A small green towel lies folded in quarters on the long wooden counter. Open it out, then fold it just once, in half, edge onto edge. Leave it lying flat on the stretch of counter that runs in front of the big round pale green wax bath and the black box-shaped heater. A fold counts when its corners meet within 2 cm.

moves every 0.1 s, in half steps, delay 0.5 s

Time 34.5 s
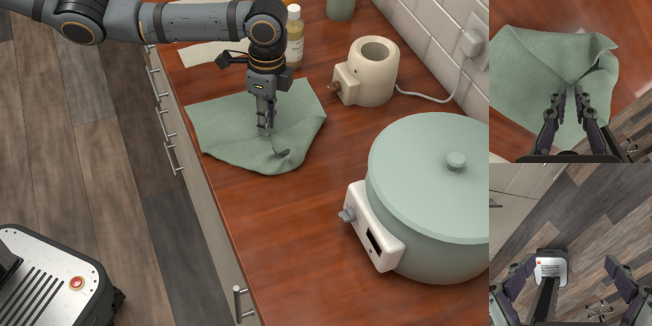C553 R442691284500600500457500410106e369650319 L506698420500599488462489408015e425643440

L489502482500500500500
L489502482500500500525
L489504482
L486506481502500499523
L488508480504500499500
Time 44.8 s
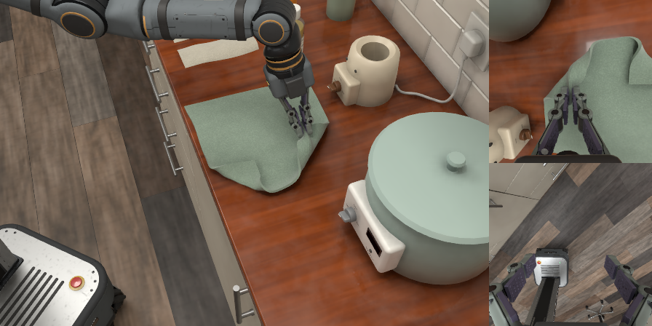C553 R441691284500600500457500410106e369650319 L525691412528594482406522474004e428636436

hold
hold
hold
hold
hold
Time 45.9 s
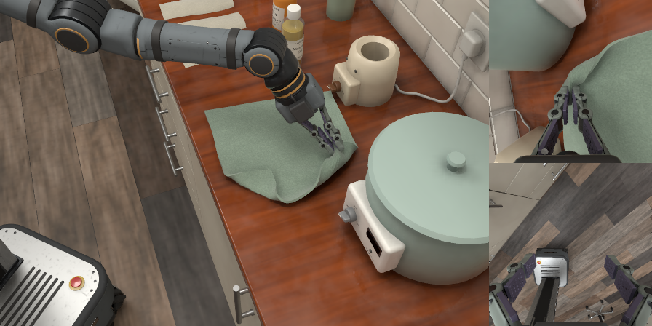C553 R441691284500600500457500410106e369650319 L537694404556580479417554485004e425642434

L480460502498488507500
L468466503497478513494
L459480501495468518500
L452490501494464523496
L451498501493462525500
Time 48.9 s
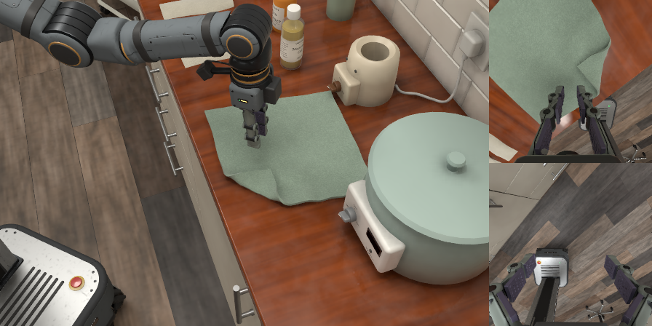C553 R441691284500600500457500410106e369650319 L502686405506600497461500408022e422647431

L500542494496504499500
L498540499
L496534501
L496524499499500498514
L492510494
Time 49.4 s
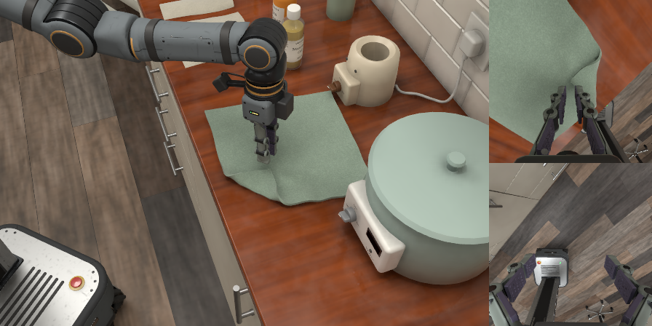C553 R442691284500600500457500410106e369650319 L506693399503599486451489413015e425640429

L488500489499500498528
L484500486
L483500484500500500532
L485502483
L485502483500500500519
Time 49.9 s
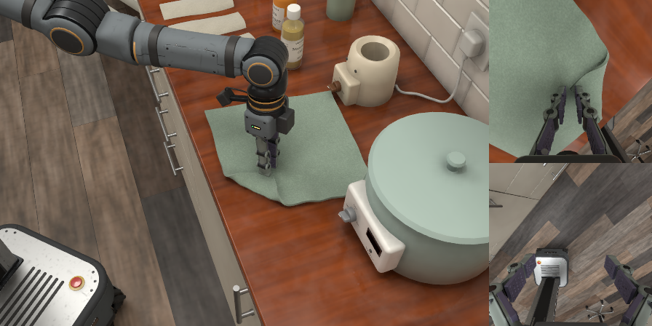C553 R441691284500600500457500410106e369650319 L507701399503599485450488414015e426638428

L485504483502500499500
L484506482504500499523
L484508482503500497500
L484510482503500497523
L485512483
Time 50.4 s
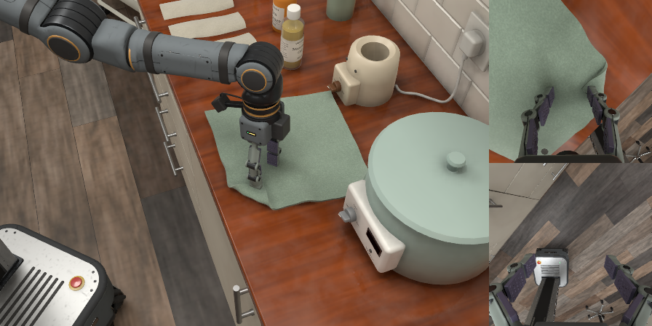C553 R441691284500600500457500410106e369650318 L505701396504599485450489414057e424642427

L487510483502500499500
L490508488502500499500
hold
hold
hold
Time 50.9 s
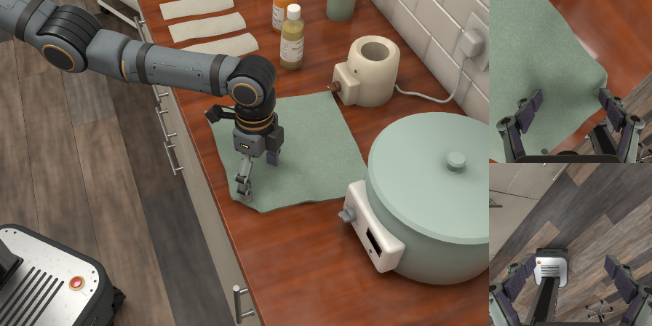C553 R441691284500600500457500410106e369650319 L502703391505599488450492414096e422645425

L496484501
L497466503498500501497
L496446509498496501500
L498438521500490500494
L497446542502478501497
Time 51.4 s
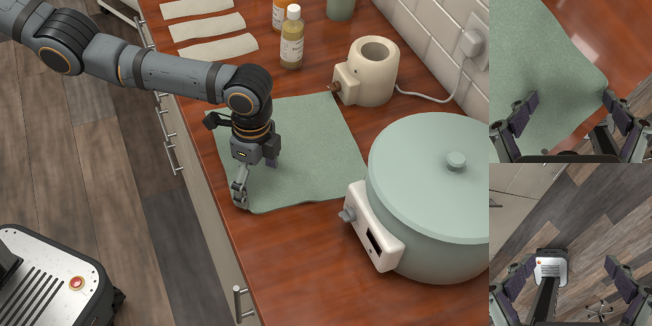C553 R441691284500600500457500410106e369650319 L501705389506599489450494414101e421645423

L500464560502468501500
L504478574505462503500
L505484577504460501494
L504484580505460503500
L504484580504460501489
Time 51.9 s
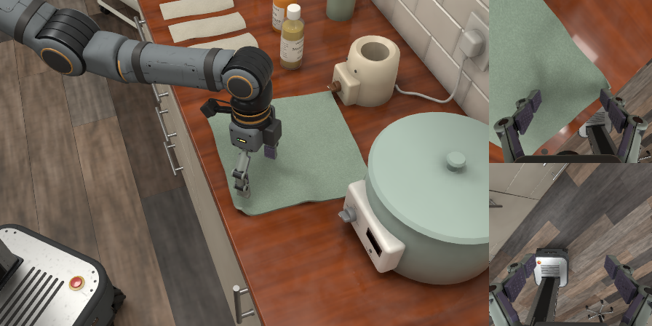C553 R441691284500600500457500410106e369650318 L502696391506599489453493412094e421646424

L503484578505460503500
L503486578504460501497
L503484578504460501500
L503486576504460501500
L503488563504468501500
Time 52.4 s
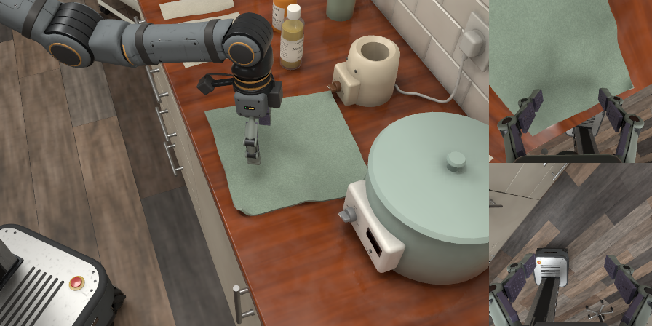C553 R442691284500600500457500410106e369650318 L503691407507600494481496402086e421649432

L500490546502476501500
L499492525502486501500
L496494509502494501497
hold
hold
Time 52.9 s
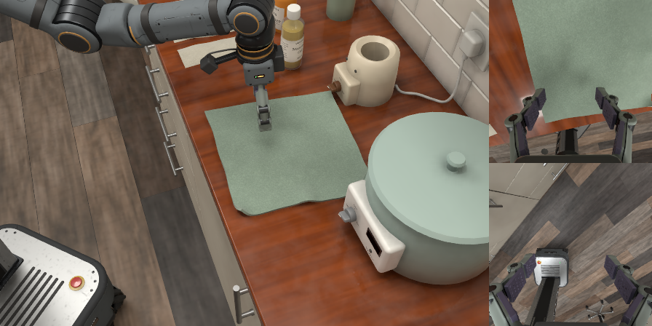C553 R441691284500600500457500410106e369650318 L504688425507600500513499401082e422649442

hold
hold
hold
hold
hold
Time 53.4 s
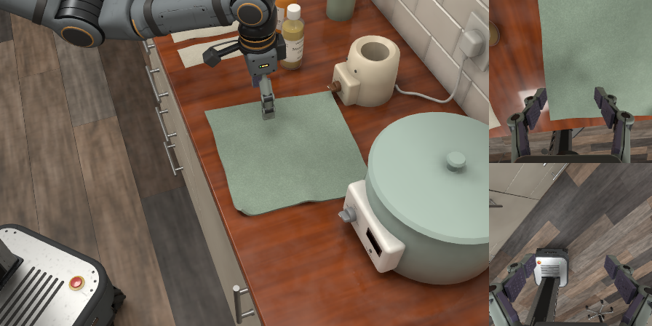C553 R441691284500600500457500410106e369650318 L505687429506600502521500402079e423648444

L498498499
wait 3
L504514501
L509532502
L511552501
L508558500
L504556499499500498500
L500548500
L493534504499498498500
L484522511499496498500
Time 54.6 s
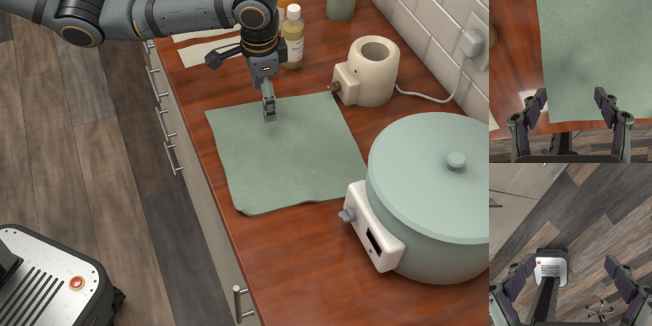C553 R441691284500600500457500410106e369650319 L506690429506600502521501402079e423647443

R496498501 L465508524499490498500
L447502540500486500500
L436502547501484502500
L440502544501484502500
L458502528
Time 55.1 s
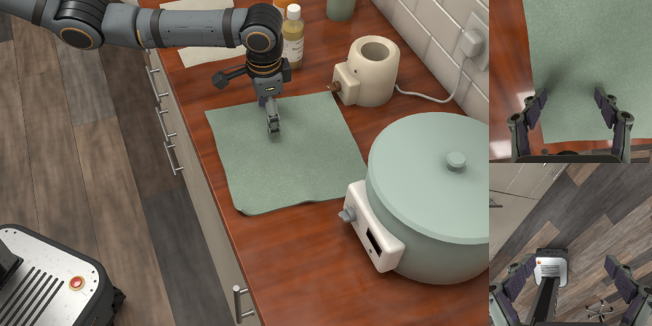C553 R442691284500600500457500410106e369650319 L508702429506600502521500402079e423647442

hold
hold
hold
L494500502
hold
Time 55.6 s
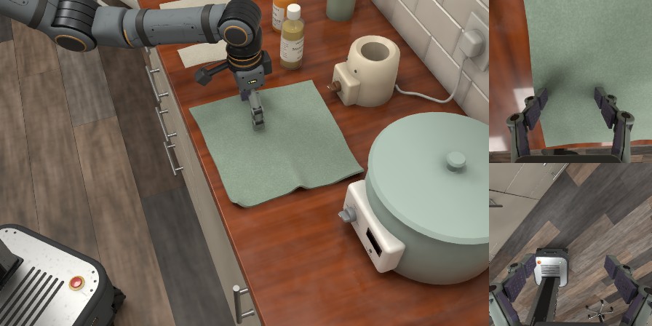C553 R441691284500600500457500410106e369650319 L498703437507600502530500405079e415658453

hold
hold
L496478501500498500500
L500454506500498500490
L510428528501498496490
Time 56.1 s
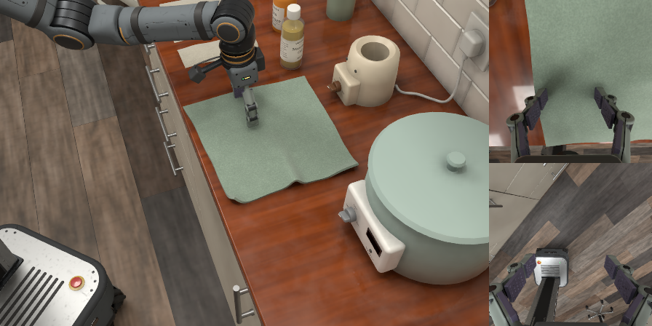C553 R441691284500600500457500410106e369650319 L496703438507600502532500405079e413659455

L519418553504498493468
L522428564504498491500
L521448561504498491500
L511474538
L505488517
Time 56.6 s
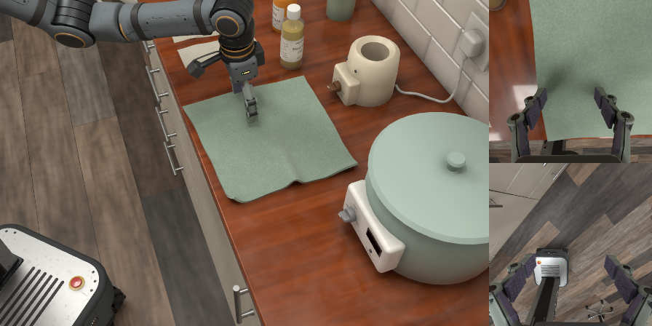C553 R442691284500600500457500410106e369650319 L496699439507600502533500406079e413659456

hold
hold
hold
L499498490499506498500
L503500481499514496500
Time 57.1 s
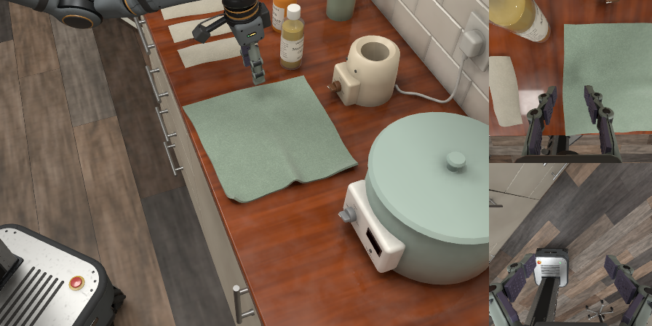C553 R441691285500600500457500410106e369650319 L500687451513599504534500406047e416653463

L509502464498526492500
L514502453497536490503
L515504444497540490500
L517504443497542490500
L515504444497542490500
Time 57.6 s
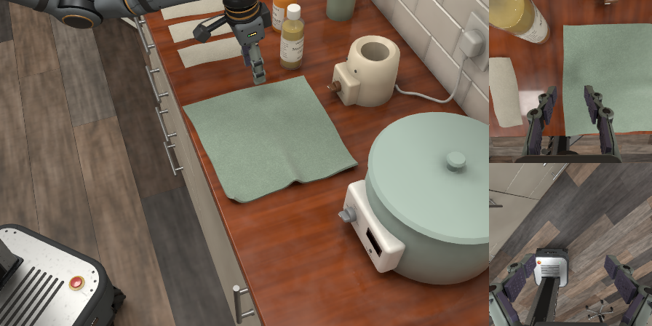C553 R441691284500600500457500410106e369650319 L501687450513599504532500405047e416653463

L515504444497542490500
L515502444497542490500
L517504443497542490500
L517502443497542490503
L515504444495540491500
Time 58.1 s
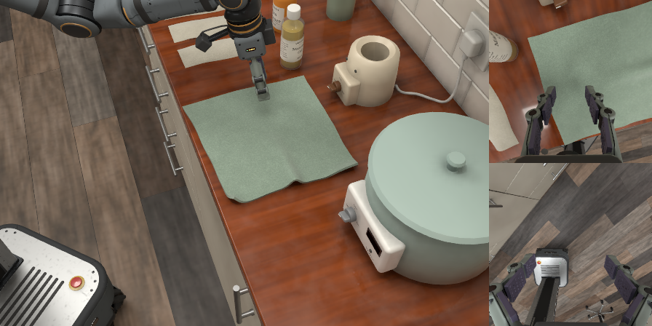C553 R441691284500600500457500410106e369650319 L504688440519598499508497400050e416654458

L515502444495540489500
L515504444495542489500
L515504444497542488500
L515502444497542490500
L516504446497542490500
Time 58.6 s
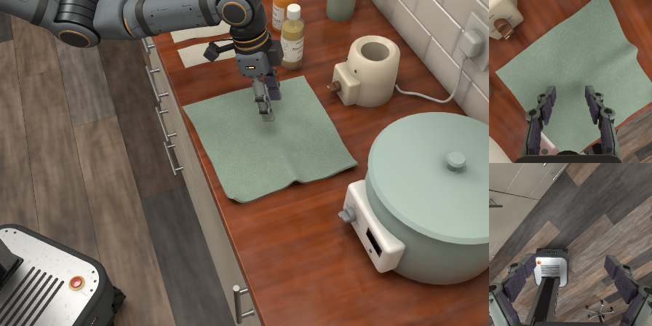C553 R441691284500600500457500410106e369650319 L509690426524596488471496404050e418654451

L515502444497542490503
L515502444497540490500
L514504446497540490500
L512510455497534490500
L507520465498526492500
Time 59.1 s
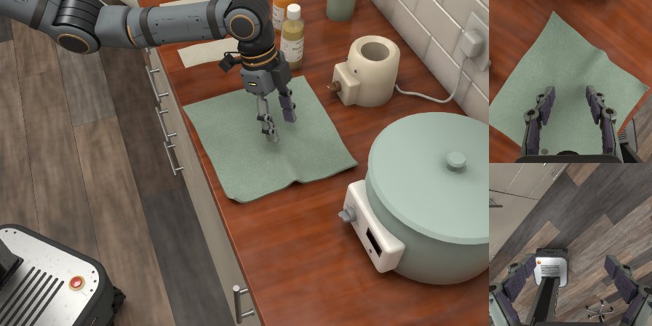C553 R441691284500600500457500410106e369650319 L513691414525594477442496419053e420652445

L502530479497516497500
L500538492
L496536501
L494528502
L494514502501498498500
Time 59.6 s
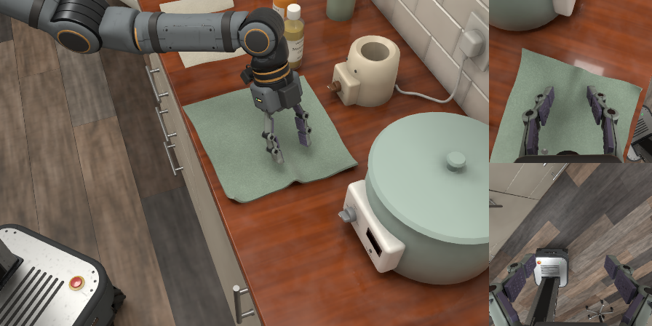C553 R441691284500600500457500410106e369650319 L517694402523592468420499440056e424645438

L496506499501498498506
hold
L496502499500500500500
hold
L496502501500500500505
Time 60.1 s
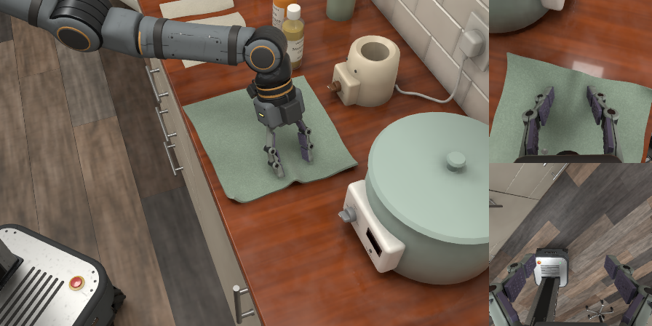C553 R441691284500600500457500410106e369650319 L518701400522591466417499444056e425642435

hold
L494502502500500500504
L494502500
L496502499
hold
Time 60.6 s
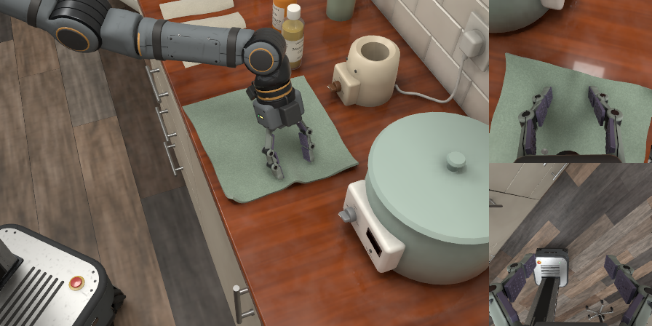C553 R441691284500600500457500410106e369650319 L518702400523591466417500444064e425643435

hold
hold
L494482500
L494462502500498500500
L493444512501490502500
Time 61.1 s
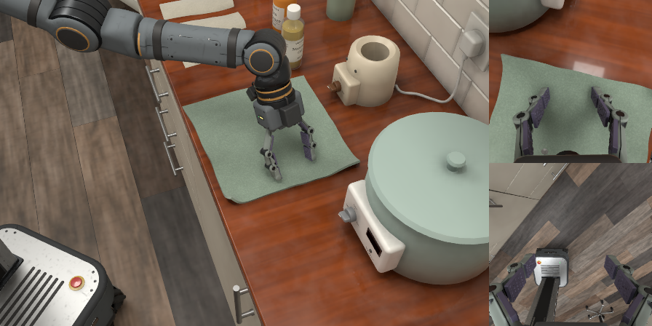C553 R441691284500600500457500410106e369650319 L518702400523591466417500444071e425642435

L488442524501482504497
L482456538502472506500
L478474548502464508495
L478488554503460510500
L478492556503458510500
L479492558503458510500
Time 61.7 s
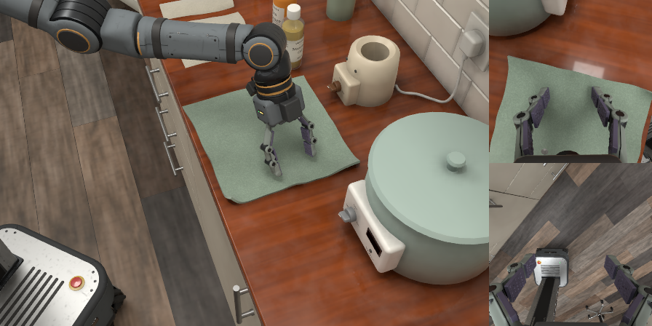C553 R442691284500600500457500410106e369650319 L518699400523591466417500444070e425644436

L478492556503458510495
L478490556503458510500
L478492554503458510497
L478492556503458512500
L478492554503460512500
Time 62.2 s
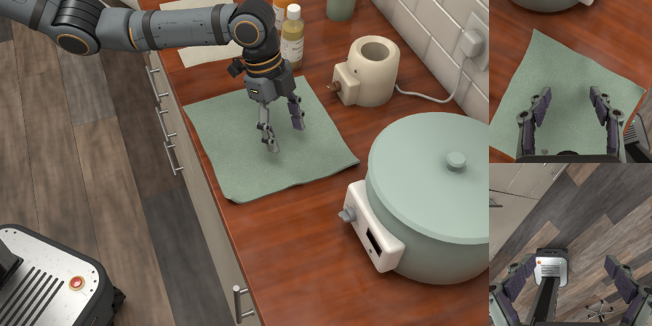C553 R441691284500600500457500410106e369650319 L515691410526593475436497423065e421651442

L478492556503460510500
L478492554503460510495
L478490556503458510500
L478492554503458510497
L478492554505458509500
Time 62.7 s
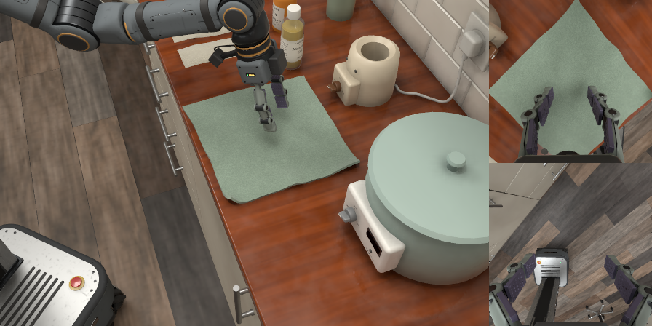C553 R441691284500600500457500410106e369650319 L511690422526595485462495408058e418654449

L478492554505458509500
L478490554505458509500
L477490552503460510497
L481492545502468508500
L485494533502476506500
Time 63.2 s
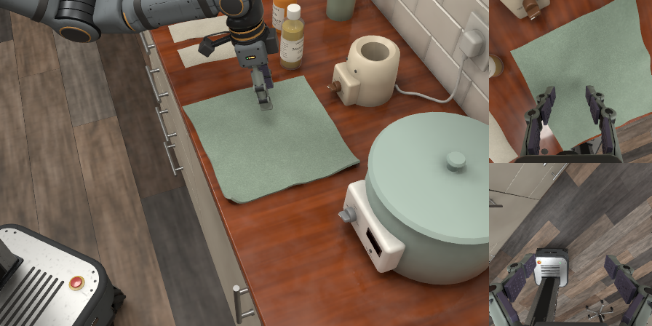C553 R441691284500600500457500410106e369650319 L506688436522598495497496400051e417655456

L489496520501486504500
hold
hold
hold
L502520501497500503500
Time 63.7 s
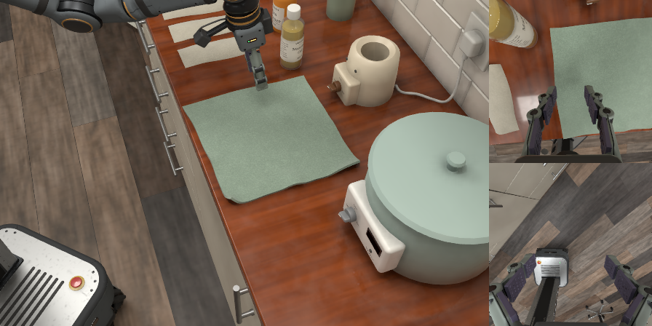C553 R441691284500600500457500410106e369650319 L502687446516599503526499404048e416653461

L507542504492498508500
L510564506489498512500
L507568504490498509500
L503558503
L498540501498500501500
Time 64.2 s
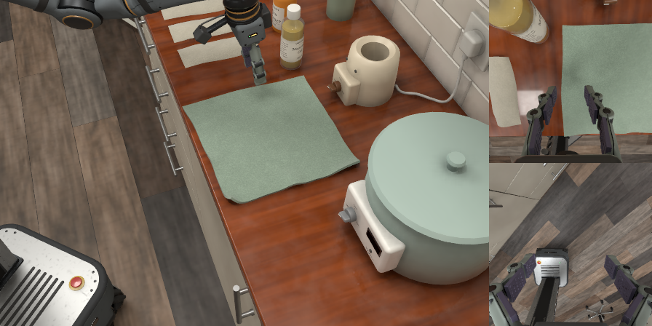C553 R441691284500600500457500410106e369650319 L501687450513599504534500406048e416653463

L496518499
hold
L496500499
hold
hold
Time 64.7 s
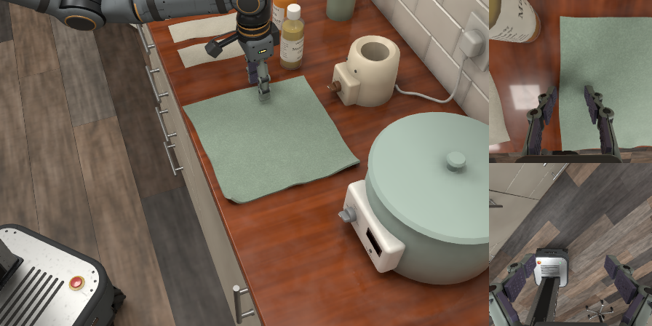C553 R442691284500600500457500410106e369650319 L503701451506600498536496407048e418651460

L496500499500500500490
L497500497500500500490
L499498496500500500490
L498496494500500500490
L498496494500500500490
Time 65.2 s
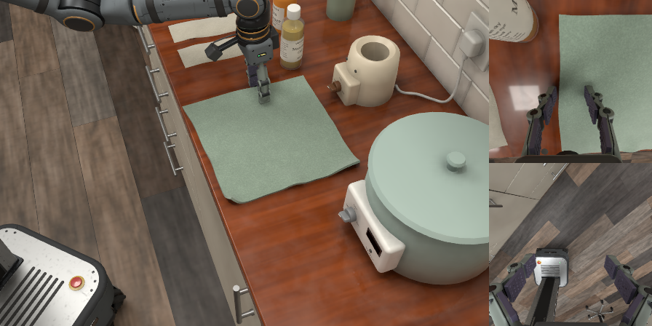C553 R441691284500600500457500410106e369650319 L503702451507600498536496407048e418652459

L498494494500500500490
L500494494501500502490
L500492494502500501490
L498492492502500499490
L498494492502500499492
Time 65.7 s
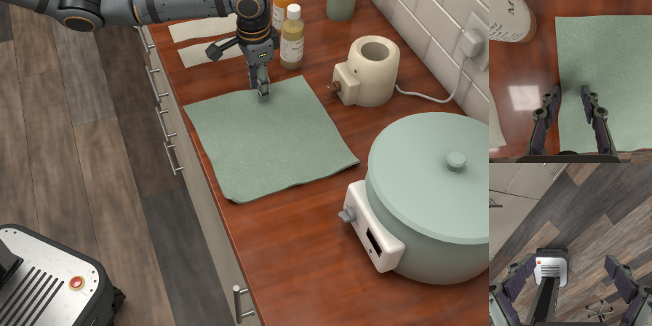C553 R441691284500600500457500410106e369650319 L503702450507600497535495407036e418651459

L500496492500500500494
L500498492
hold
hold
L498498499
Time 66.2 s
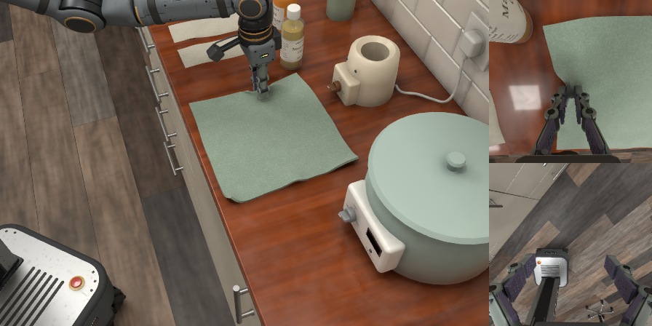C553 R442691284500600500457500410106e369650319 L504701449506600498535496407010e419651458

L498498499500500500490
hold
hold
L498486494
L501474487501500498500
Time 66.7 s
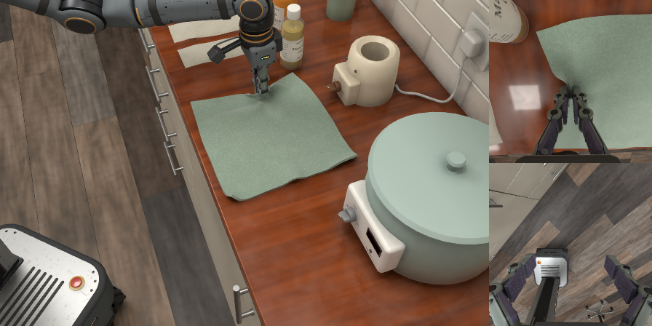C553 R441691284500600500457500410106e369650319 L504701447506600498535496407006e420650456

L504456476503500497500
L507448465507500496500
L514444448513500494500
L520452432521500492500
L525466418526500490500
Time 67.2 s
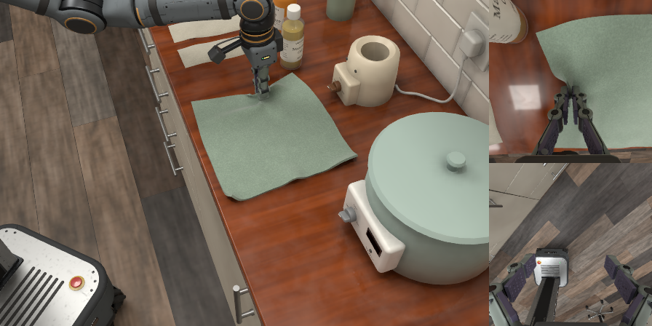C553 R441691284500600500457500410106e369650319 L505700447506600498535496407005e420650456

L525480412530500487500
L526492408529502486500
L526502408526504482500
L526510409518504482500
L526520416509504481500
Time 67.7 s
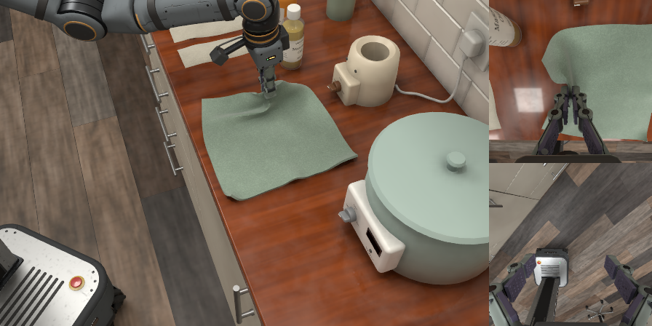C553 R441691284500600500457500410106e369650319 L508690437510599507535503406005e423648448

L522530425493502481500
L519538436481502483500
L514536453475500486500
L507528467478500489500
L501516483485500492500
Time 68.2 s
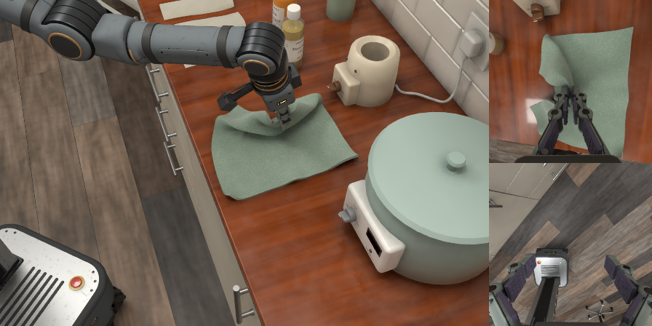C553 R441691284500600500457500410106e369650319 L515690416520595525535517408005e425641428

hold
hold
hold
L496500501500500500500
hold
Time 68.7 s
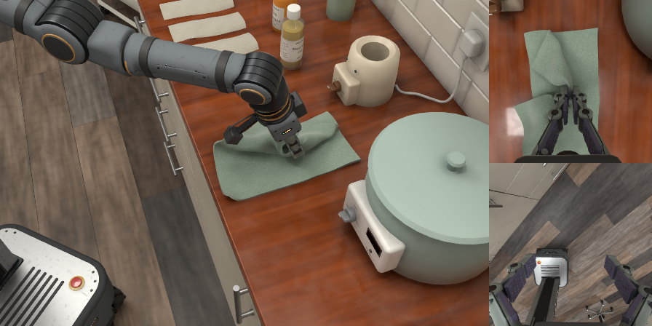C553 R441691284500600500457500410106e369650319 L520697404531594514536502407005e425638422

hold
L495494497
L498486494
L499480490
L501476487500500500519
L499480490
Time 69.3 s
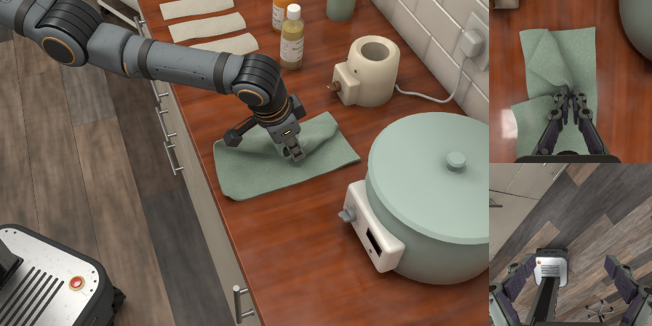C553 R441691284500600500457500410106e369650319 L520698404532594512536500407005e424639423

L496484495500500500540
L494490502498500499540
L493490504498500499535
L493482504500500500500
L495468504500502500508
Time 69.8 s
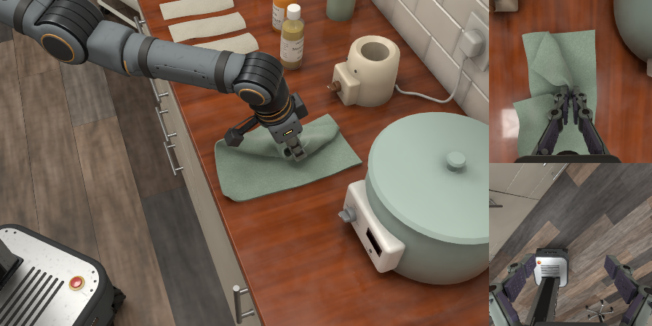C553 R441691284500600500457500410106e369650319 L520695402532594513536500407005e425637422

L493458506501508502500
L491458513500516506493
L486468518501526510500
L486482523501534512495
L485492527502540514500
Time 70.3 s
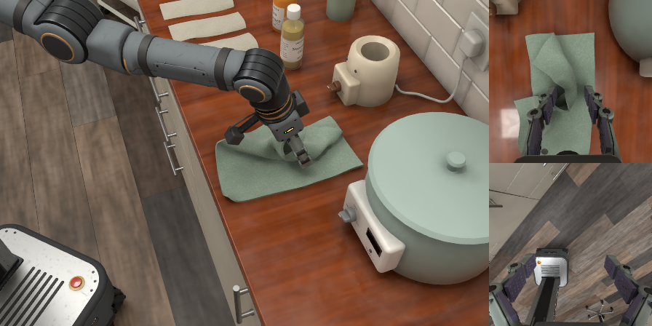C553 R441691284500600500457500410106e369650319 L521693401532594512536500407050e425637422

L485494529500540515494
L485494527500540515500
L483494528500540515494
L483494528500540515500
L483494528500540516494
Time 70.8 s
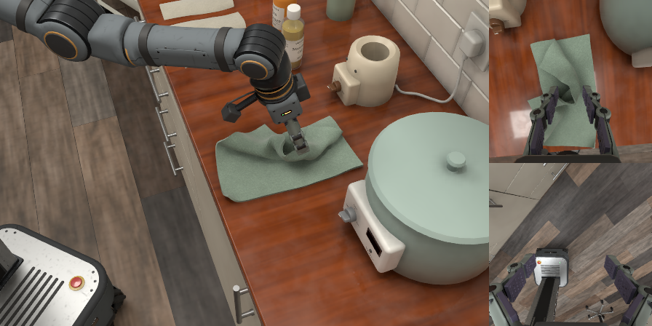C553 R441691284500600500457500410106e369650319 L519686404529595508522502402039e425638424

L485494527500540516500
L485494527502540514497
L484494525501536512500
L485494519501528510500
L487494514500518506500
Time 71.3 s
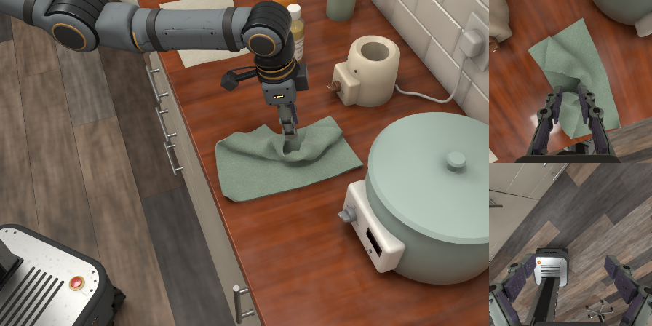C553 R441691284500600500457500410106e369650319 L517685410519598501490503401028e427637430

hold
hold
hold
hold
hold
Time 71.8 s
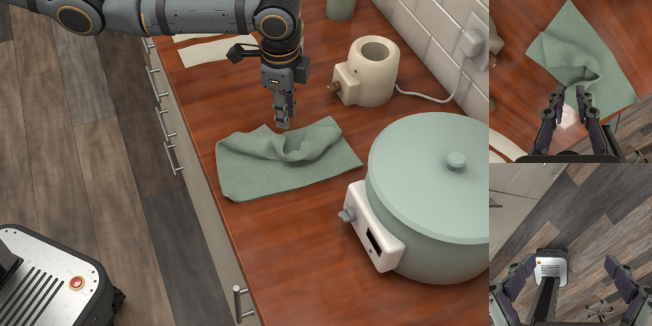C553 R441691284500600500457500410106e369650319 L515685415509600497463501407020e430630432

hold
L492496500
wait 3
L482512511499494502506
L469526523497486503518
L451550539495476504500
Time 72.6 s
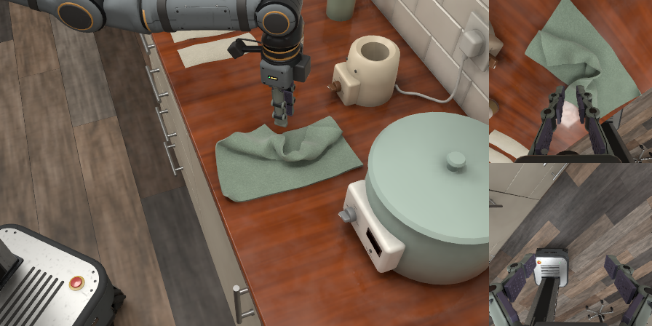C553 R441691284500600500457500410106e369650319 L514684416507600497458500409020e430630433

L442562545495470504519
L449568539495474505500
L466560526497482503500
L484546511499490502500
L491532505
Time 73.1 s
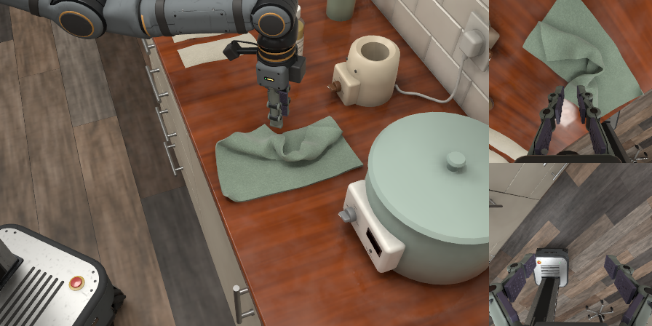C553 R441691284500600500457500410106e369650319 L512687418506600496463498407026e429634435

L496516501
hold
hold
hold
hold
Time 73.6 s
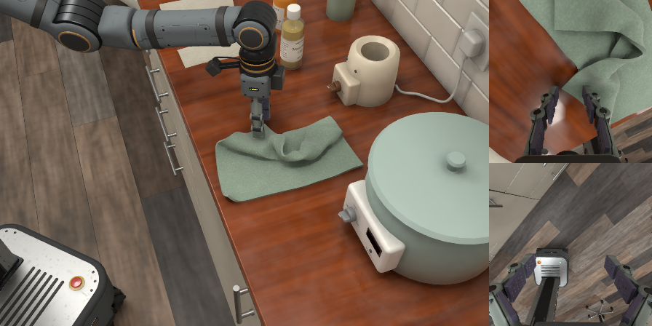C553 R441691284500600500457500410106e369650319 L504701425504600494478495403041e421650443

L494504502500500500494
L496504501
L496502499502500499489
hold
L494502502502500501490
L496502501502500501490
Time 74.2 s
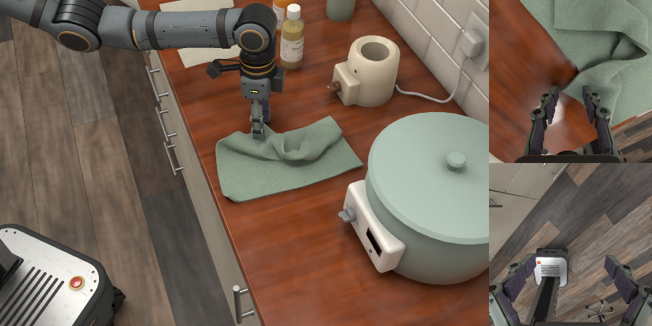C553 R441691284500600500457500410106e369650319 L504701425504600494478495403041e421650443

L496502501502500499490
L496500499
L496500501502500499492
L496502499
L498502499500500500495
